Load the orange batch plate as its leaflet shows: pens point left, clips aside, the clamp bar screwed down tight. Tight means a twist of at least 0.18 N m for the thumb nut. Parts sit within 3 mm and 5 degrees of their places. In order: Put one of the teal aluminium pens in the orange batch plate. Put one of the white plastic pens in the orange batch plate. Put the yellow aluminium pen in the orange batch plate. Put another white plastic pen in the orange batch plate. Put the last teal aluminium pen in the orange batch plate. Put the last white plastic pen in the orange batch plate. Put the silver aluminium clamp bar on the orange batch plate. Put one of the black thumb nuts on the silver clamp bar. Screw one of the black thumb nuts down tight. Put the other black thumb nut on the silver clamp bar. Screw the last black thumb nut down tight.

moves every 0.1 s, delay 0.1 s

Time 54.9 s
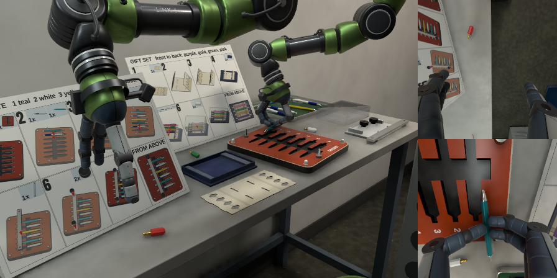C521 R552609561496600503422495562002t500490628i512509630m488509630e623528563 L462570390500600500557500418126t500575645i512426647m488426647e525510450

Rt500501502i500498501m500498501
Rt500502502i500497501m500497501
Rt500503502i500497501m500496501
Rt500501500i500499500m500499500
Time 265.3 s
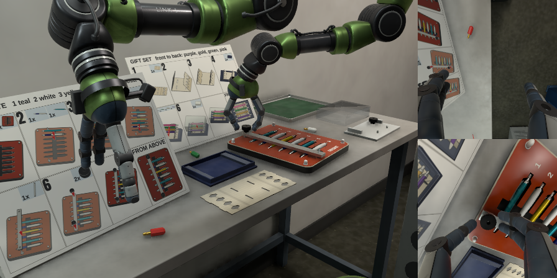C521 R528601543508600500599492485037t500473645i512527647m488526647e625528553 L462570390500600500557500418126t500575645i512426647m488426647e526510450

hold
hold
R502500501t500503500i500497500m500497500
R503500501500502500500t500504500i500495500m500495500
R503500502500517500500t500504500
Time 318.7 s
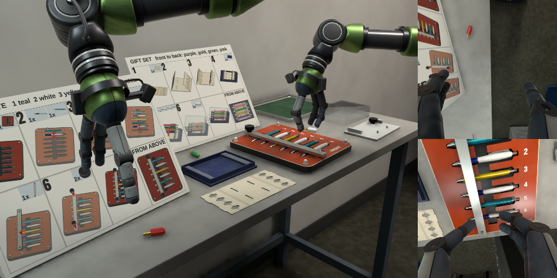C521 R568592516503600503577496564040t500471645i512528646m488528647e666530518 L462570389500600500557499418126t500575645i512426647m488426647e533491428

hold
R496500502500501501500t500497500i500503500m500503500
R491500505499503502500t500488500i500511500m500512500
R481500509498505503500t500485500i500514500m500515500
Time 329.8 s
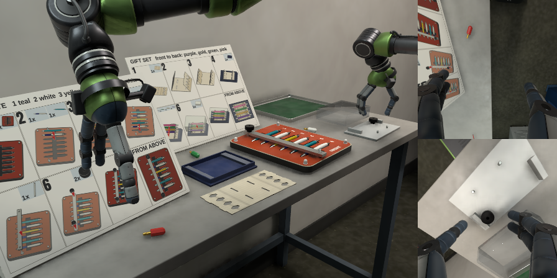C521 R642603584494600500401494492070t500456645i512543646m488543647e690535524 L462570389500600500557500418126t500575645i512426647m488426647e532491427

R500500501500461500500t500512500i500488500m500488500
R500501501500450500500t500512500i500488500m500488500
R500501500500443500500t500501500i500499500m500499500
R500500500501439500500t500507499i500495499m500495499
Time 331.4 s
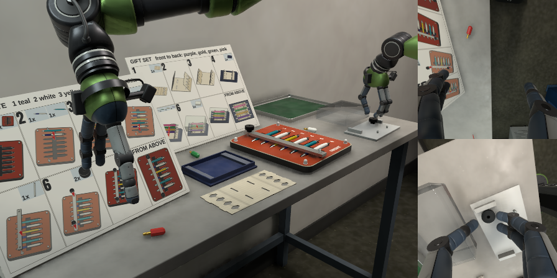C521 R640604585502600496547495412032t500475645i512524646m488524646e705536509 L462570389500600500557500418126t500575645i512426647m488426647e532491427

hold
hold
R503502500
R504506499501502501500
R504510499
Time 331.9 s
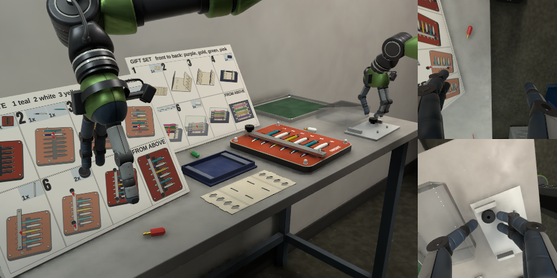C521 R641604585502600496548495412033t500475645i512524646m488524647e705536508 L462570389500600500557500418126t500575645i512426647m488426647e532491427

R504512499
R503511500
R502509500500500500500
hold
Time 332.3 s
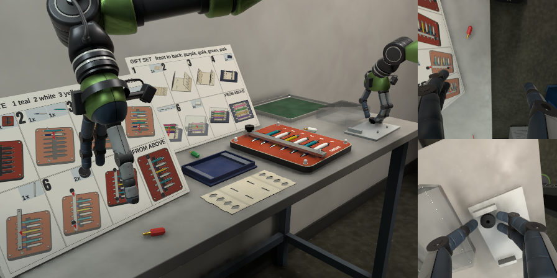C521 R641608585501600496546496411033t500475645i512524646m488524647e705536508 L462570389500600500557500418126t500575645i512426647m488426647e532491427

R501503500
hold
hold
R502500500
hold
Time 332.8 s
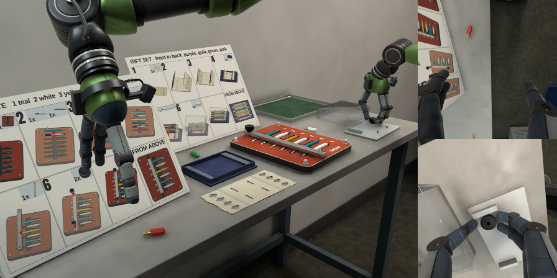C521 R641609585502600496546496411033t500475645i512524646m488524647e705536508 L462570389500600500557500418126t500575645i512426647m488426647e532491427

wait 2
R501501500t500505500i500495500m500495500
hold
Rt500505500m500495500
Rt500505500i500495500m500495500
R501500500t500505500i500495500m500495500
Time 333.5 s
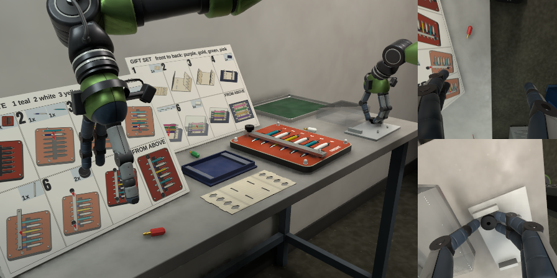C521 R641609585502600496546496411024t500479645i512520646m488520647e705536508 L462570389500600500557499418126t500575645i512426647m488426647e532491427

Rt500500499i500498500m500495500
Rt500503499i500498499m500498499
Rt500508497i500494498m500494498
Rt500514495i500491496m500492496
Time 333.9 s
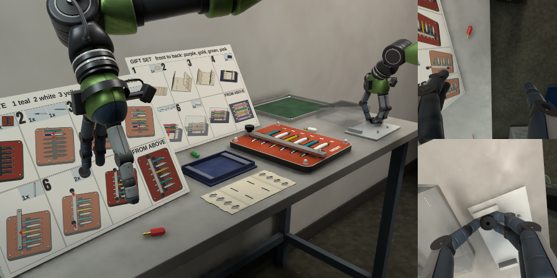C521 R641609585502600496546496411021t500480645i512518647m488517647e705536508 L462570389500600500557500418126t500575645i512426647m488426647e532491427

R501498500m500491497
R501495499i500490497m500491497
R500486496t500509497i500490497m500493498
R498478492500498500500t500507498i500491498m500496499
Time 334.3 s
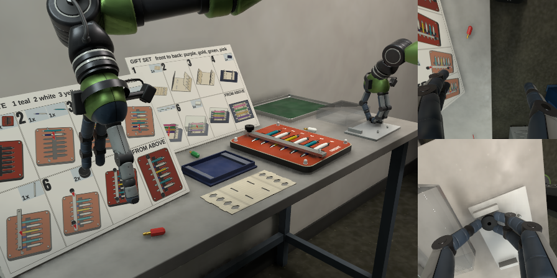C521 R641609585502600496546496411017t500483644i512519646m488514646e705536508 L462570389500600500557499418126t500575645i512426647m488426647e532491427

R490469482500495500500i500490497m500498499
R482464471500491500500
R472467461500486500500
R465474455500483500500t500508497i500489496m500497499
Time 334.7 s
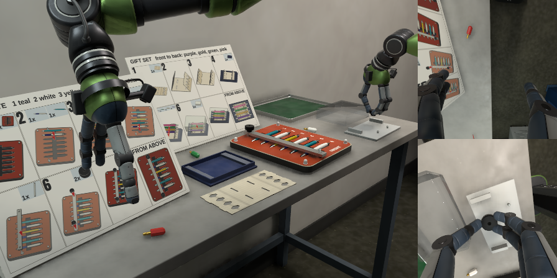C521 R637600580502600497551496414017t500483645i512519647m488514646e707536507 L462570389500600500557499418126t500575645i512426647m488426647e532491427

R461483451499481500500t500509497i500488496m500496499
R459488449499480500500t500511496i500487495m500495498
R459490448499480500500
R459492448499480501500
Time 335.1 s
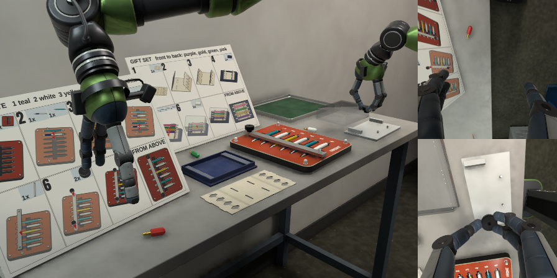C521 R625594565503600497567496426016t500483644i512518646m488514645e709536508 L462570389500600500557499418126t500575645i512426647m488426647e532491427

R459492449499480501500i500488496
R458493449499480501500
R458495449499481500500
R459497448499481500500
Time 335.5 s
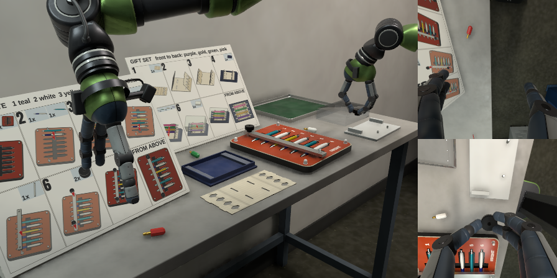C521 R612592549504600498581496442016t500483644i512518646m488514645e707536511 L462570389500600500557499418126t500575645i512426647m488426647e532491427

R459499447499481501500
R459500446499481501500
R458499445499481501500
R457498445499482501500
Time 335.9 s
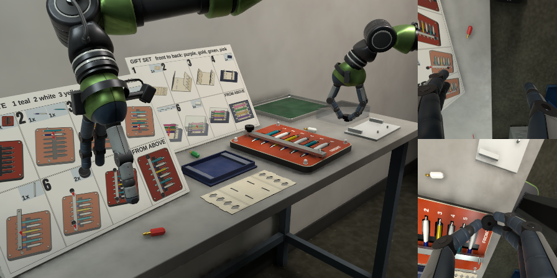C521 R599591533504600499591496460016t500483644i512518646m488514645e699536514 L462570389500600500557499418126t500575645i512426647m488426647e532491428

R458497446499482500500
R459497448500482500500
R460499448500483500500
R460500449500485501500
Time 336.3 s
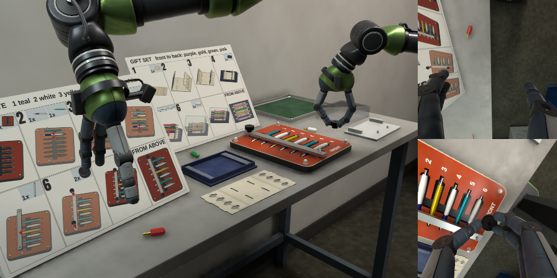C521 R585591517505600500598495478016t500483644i512518646m488514645e688536514 L462570389500600500557499418126t500575645i512426647m488426647e532491428

R466502456499489501500
R473502465499492501500
R484502478499495501500
R492500488t500508497i500489496m500498499
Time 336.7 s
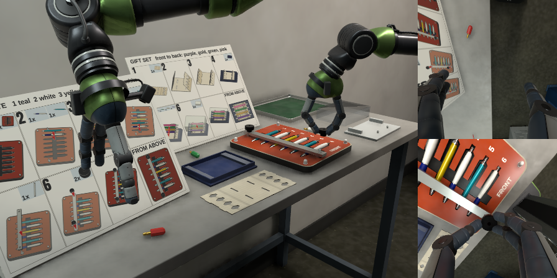C521 R574592504504600500599496491016t500483644i512518646m488514645e676533512 L462570389500600500557499418126t500575645i512426647m488426647e533491428

Rt500506498i500490497m500499500
hold
hold
hold
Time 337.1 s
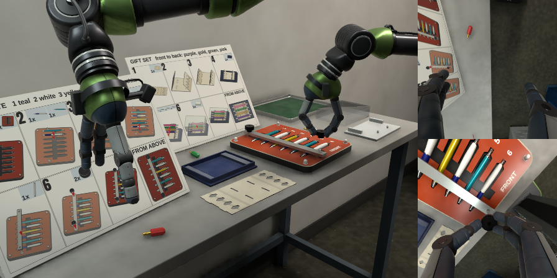C521 R573592502504600500600496492016t500483644i512518646m488515646e674533511 L462570389500600500557499418126t500575645i512426647m488426647e533491428

R502505500502500500500
R503511499504500499500
R504516499
R503517499
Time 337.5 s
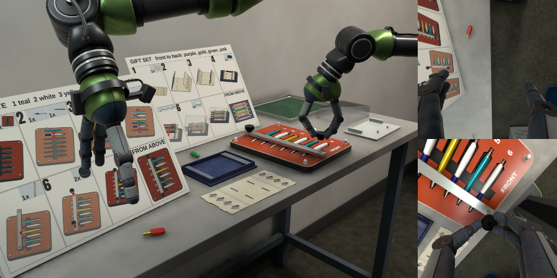C521 R573594502504600502600496492016t500483644i512518646m488515646e674533511 L462570389500600500557499418126t500575645i512426647m488426647e533491428

R503514499
R502511499
hold
hold
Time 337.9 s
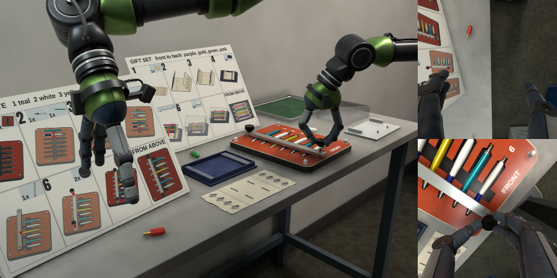C521 R573598501505600503600495492016t500483644i512518646m488515646e673532510 L462570389500600500557500418126t500575645i512426647m488426647e533491428

hold
hold
R501500500
R500500501
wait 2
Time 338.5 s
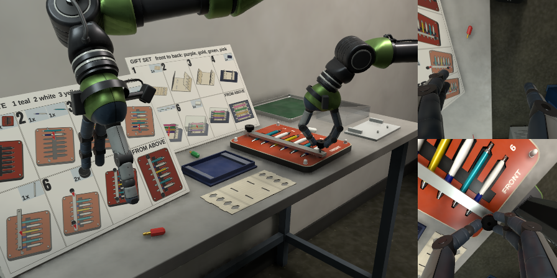C521 R573599501505600503600495492016t500483644i512518646m488515646e673532510 L462570389500600500557500418126t500575645i512426647m488426647e533491428

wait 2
R502500500
hold
R502502500
R502503500
R501503500
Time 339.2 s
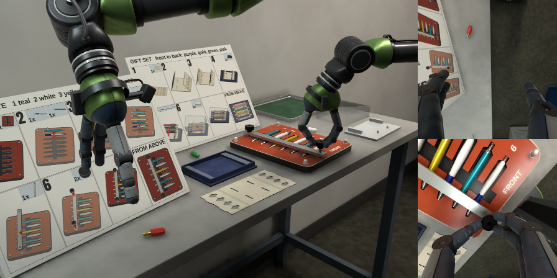C521 R573599502505600503600495492016t500483644i512518646m488515646e673532510 L462570389500600500557500418126t500575645i512426647m488426647e533491428

R501503500i500489496
hold
hold
hold
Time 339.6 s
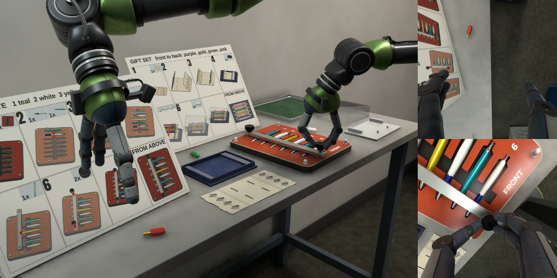C521 R573600502505600503600495492016t500483644i512518646m488515646e673532510 L462570389500600500557500418126t500575645i512426647m488426647e533491428

hold
R501500500
R501501500
R501502500
hold
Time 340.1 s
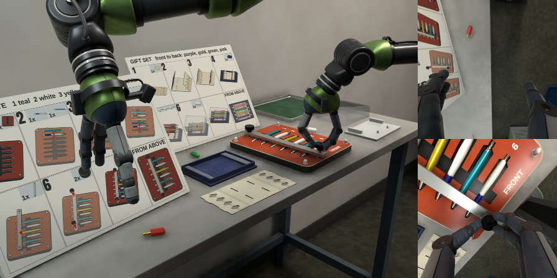C521 R573601502505600503600495492016t500483645i512518646m488515646e673532510 L462570389500600500557500418126t500575645i512426647m488426647e533491428

R502501500
Rm500497499
Rt500507498i500489496m500496499
Rt500505499i500491497m500498500
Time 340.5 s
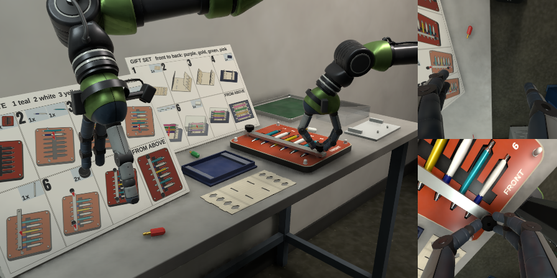C521 R573601502505600503600495492015t500483645i512517646m488515646e673532510 L462570389500600500557500418126t500575645i512426647m488426647e533491428

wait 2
R501499500501508500500i500492497
R501499500501518500500t500504498m500499499
R502499500501533500500t500504499i500493498
R502499500500545500500t500503499
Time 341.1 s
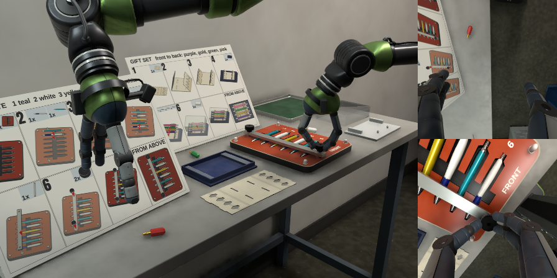C521 R573601502505600503598495482016t500483645i512517646m488515646e672532510 L462570389500600500557500418126t500575645i512426647m488426647e533491428

R502499501500553500500t500504499m500499500
R502500501500557501500t500505498
R502500501501558501500t500506498i500493497
R502500500501559500500t500507498m500498499
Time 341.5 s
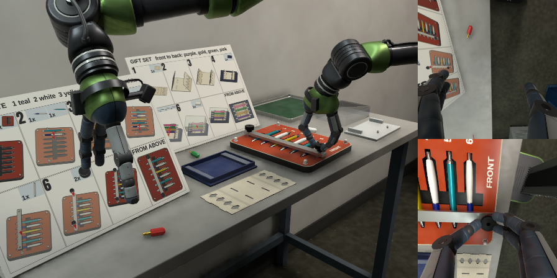C521 R573601502506600499575495434016t500483645i512516646m488515646e668531508 L462570389500600500557499418126t500575645i512426647m488426647e533491428

R502499500501559500500
R503499500501559500500t500506498
R503499500501558500500m500499500
R503499500500558499500
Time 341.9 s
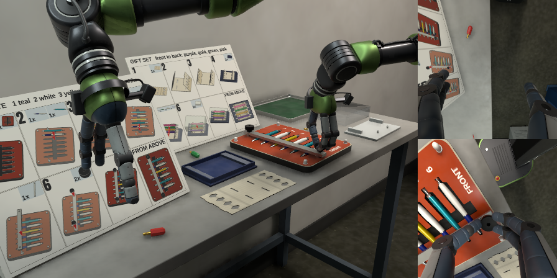C521 R574601502504600496522495402016t500483645i512516645m488514646e659527505 L462570389500600500557500418126t500575645i512426647m488426647e533491428

R503499500500558499500
R503499499500559499500
R503499499500559499500
R503499499500559499500
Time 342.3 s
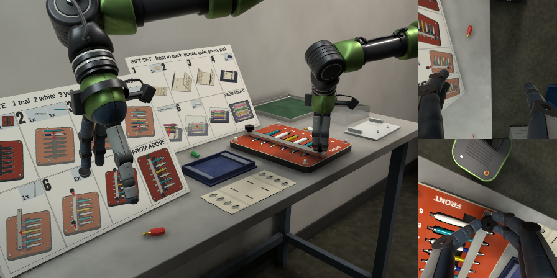C521 R574602502501600495461495408016t500483645i512516645m488515646e650521504 L462570389500600500557500418126t500575645i512426647m488426647e533491428

R502499499499558499500
R502499498499558499500
R502499498499559500500
R502499498499559500500
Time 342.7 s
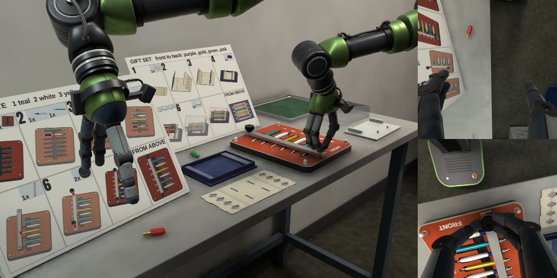C521 R574602502497600495415495448016t500482645i512516645m488515646e642516506 L462570389500600500557500418126t500575645i512426647m488426647e533491428

R501499499499559500500
R501500499499558499500
R501500499499558499500
R501499498499558500500
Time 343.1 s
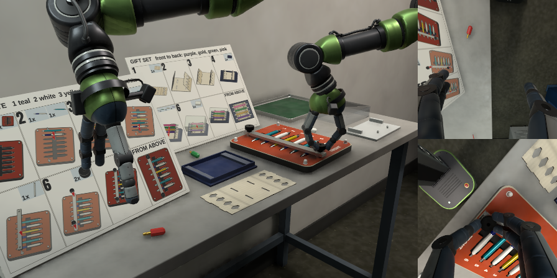C521 R574602501495600498400495508016t500482645i512516645m488515646e641516510 L462570389500600500557500418126t500575645i512426647m488426647e533491428

R501499498499559500500
R501499498499559501500
R500499498498559501500
R500499498499559501500
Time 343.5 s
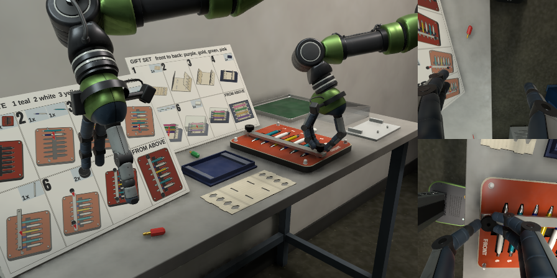C521 R574602501494600501424495565016t500482645i512516645m488515646e646519513 L462570389500600500557499418126t500575645i512426647m488426647e533491428

R500499498499558501500
R500499499499558501500t500504499i500496499m500499500
R500499499499558501500
R500499499499558501500
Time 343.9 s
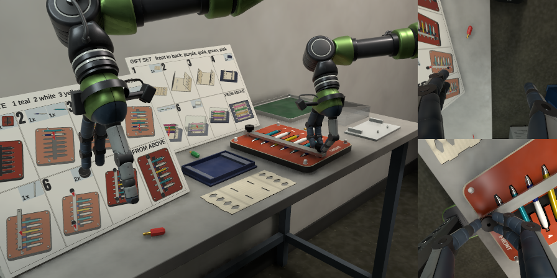C521 R573602501495600505477494597017t500482645i512516645m488515646e655525515 L462570389500600500557500418126t500575645i512426647m488426647e533491428

R500499499499558501500
R501499500499558501500
R501499500499558501500
R501499500499558501500
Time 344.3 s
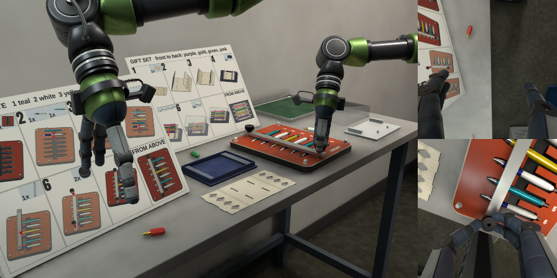C521 R573601501499600506538495592017t500482645i512516646m488516647e665530514 L462570389500600500557499418126t500575645i512426647m488426647e533491428

R500499500500558501500m500497499
R500499500500557501500t500506498i500495498
R501499500500550501500i500494498m500496498
R501498499500540501500
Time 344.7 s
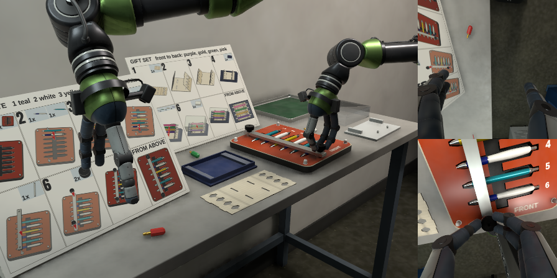C521 R573601502503600506585495553017t500483645i512516646m488516647e672532513 L462570389500600500557499418126t500575645i512426647m488426647e533491428

R501499499500525501500t500506498i500493498m500495498
Rm500496499
hold
hold
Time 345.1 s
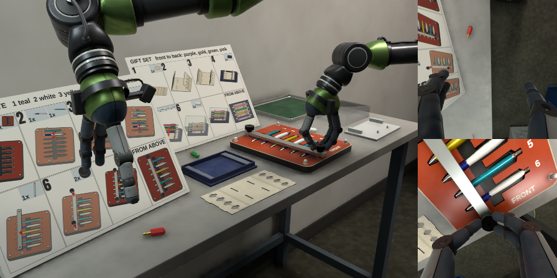C521 R573601502503600504596496528016t500483645i512517646m488516646e674533512 L462570389500600500557499418126t500575645i512426647m488426647e533491428

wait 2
R502498499t500503499i500496499m500497499
Rt500499500i500499500m500499500
R502498500t500498500i500501500m500502500
Rt500497500i500503500m500503500
Rt500496500i500504500m500504500
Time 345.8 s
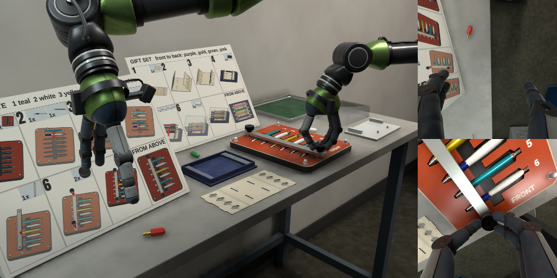C521 R573601502503600504596496527019t500482645i512518646m488517647e674533512 L462570389500600500557499418126t500575645i512426647m488426647e533491428

Rt500493500i500508500m500509500
Rt500493500i500508500
Ri500505500
hold
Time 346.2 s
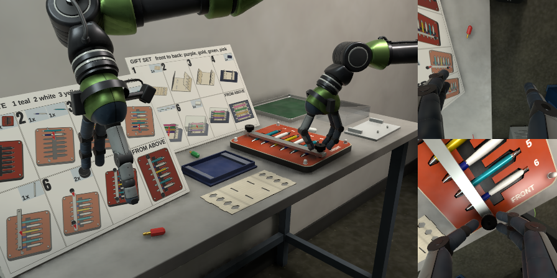C521 R573601501503600505596496527032t500475645i512525646m488524647e674533512 L462570389500600500557500418126t500575645i512426647m488426647e533491427

Rt500499501
R501499500500494500500
R501499499500482500500
R502499499499467499500
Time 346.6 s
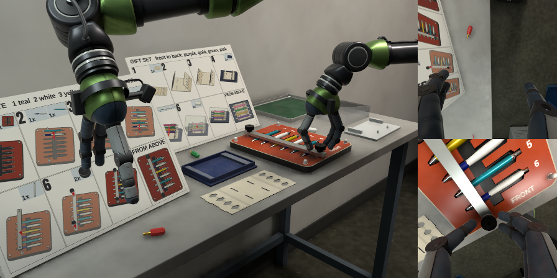C521 R573601502503600505595496530037t500473646i512527646m488526647e674533512 L462570389500600500557500418126t500575645i512426647m488426647e533491428

R502499499499451499500
R502498499499441499500
R502498499498435500500
R501498499498432500500
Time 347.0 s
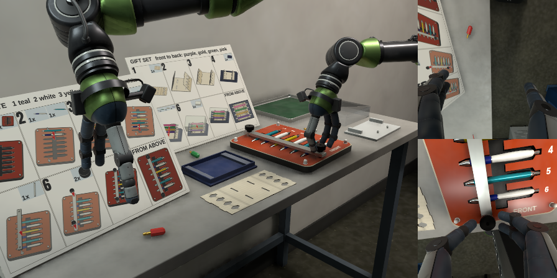C521 R573601502502600506569494572037t500473646i512527646m488526647e671532513 L462570389500600500557500418126t500575645i512426647m488426647e533491428

R502499499498432499500
R501499499498431499500
R502499499499432498500
R502498499499432498500
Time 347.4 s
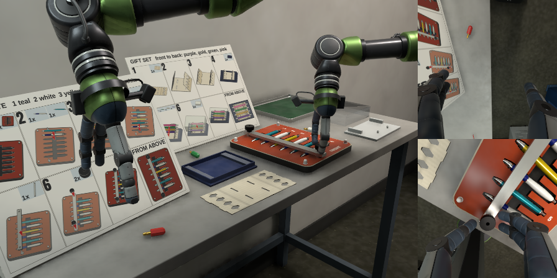C521 R573601502499600505504495600037t500473646i512527646m488526647e662528515 L462570389500600500557500418126t500575645i512426647m488426647e533491428

R503498500500432498500
R503498500500432499500
R503499500500432499500
R503499500500432499500
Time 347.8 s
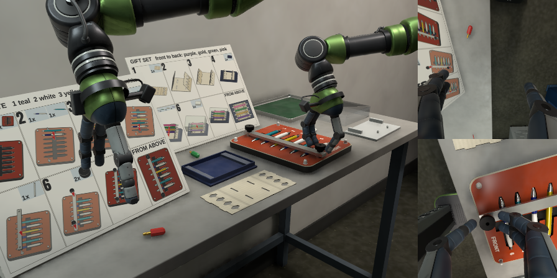C521 R573601502496600504436495577037t500473646i512527646m488526647e649522514 L462570389500600500557499418126t500575645i512426647m488426647e533491428

R503498500500432499500
R503498500500431499500
R503498500500432499500
R502499501501432499500
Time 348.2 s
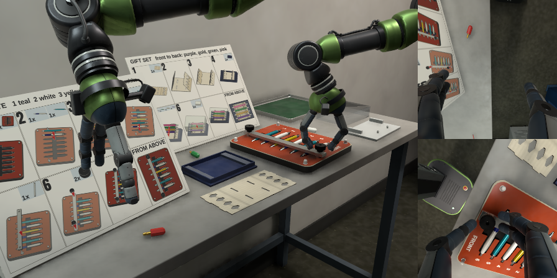C521 R573601502495600500401495514037t500473646i512527646m488526647e642516511 L462570389500600500557499418126t500575645i512426647m488426647e533491428

R502499501501432500500
R501499501501432500500
R501499500501431500500
R501499500501431500500
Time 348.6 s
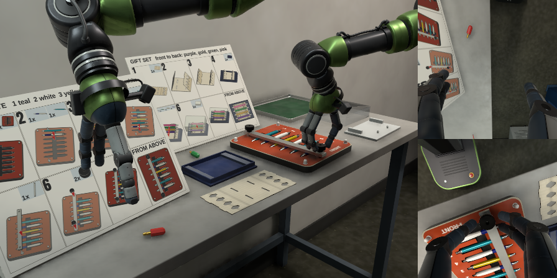C521 R573601502496600497417495445037t500473646i512527646m488526647e642516506 L462570389500600500557499418126t500575645i512426647m488426647e533492428

R501499500501431500500
R502499501501432500500
R502499501501432500500
R502499500501432500500
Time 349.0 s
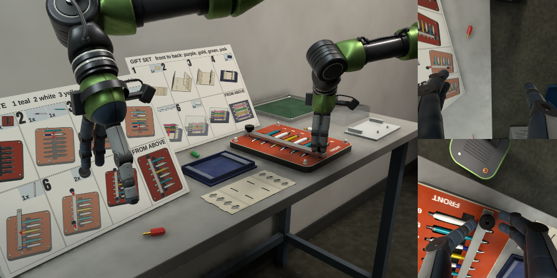C521 R573601502499600495476495403037t500473646i512527646m488526647e651522504 L462570389500600500557500418126t500575645i512426647m488426647e533491428

R501499499501432501500
R501499499501432501500
R501500500501432501500
R501499500501432501500
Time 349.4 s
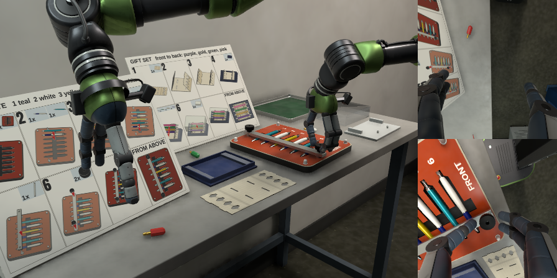C521 R573601502503600495547495412037t500473646i512527646m488526647e662528506 L462570389500600500557500418126t500575645i512426647m488426647e533491428

R501499499500432501500
R501499499500436502500
R500500500500444502500
R500500500500458502500
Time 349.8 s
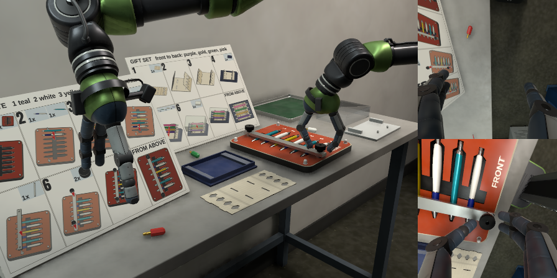C521 R573601501505600498593494464037t500473646i512527646m488526647e671532509 L462570389500600500557500418126t500575645i512426647m488426647e533491428

hold
R501500500500488501500
hold
hold
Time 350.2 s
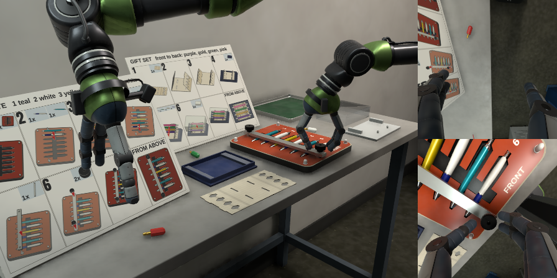C521 R573601501504600500600496492037t500473646i512527646m488526647e673532511 L462570389500600500557499418126t500575645i512426647m488426647e533491428

hold
hold
Rt500506500i500495500m500495500
hold
Rt500506500m500495500
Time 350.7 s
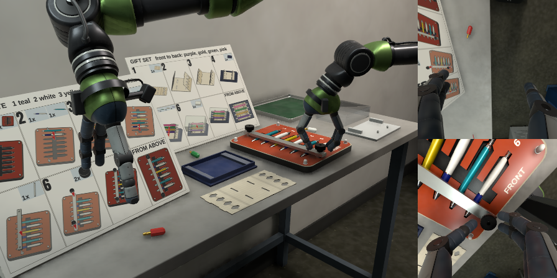C521 R573602502504600500600496493033t500475646i512525646m488525647e674533511 L462570389500600500557500418126t500575645i512426647m488426647e533491428

Rt500506500i500495500m500495500
Rt500506500i500495500m500495500
Rt500506500i500495500m500495500
Rt500500499i500498500m500495500
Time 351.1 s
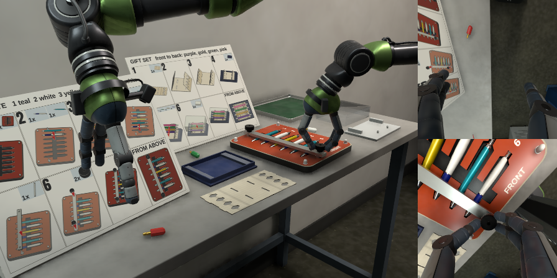C521 R573602502504600500600496493021t500481646i512520647m488519647e674533511 L462570389500600500557500418126t500575645i512426647m488426647e533491428

Rt500504498m500498499
Rt500507497i500496498m500496498
Rt500509497i500495498
R501499500500505500500
R501499500500513500500
R502499501500526500500t500507498m500496499
R502499501500539500500
